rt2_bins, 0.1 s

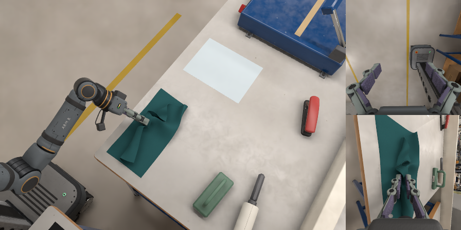R 550 -399 37, 29 -69 -66, -6 -70 71, 11. L 402 338 219, 0 0 -100, 0 -100 0, 106. Camera 279 -712 975, 34 23 -91, 59 -81 1

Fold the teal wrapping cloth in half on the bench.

0 129 130 129 128 128 128 213 128 128 128 128 128 128 0
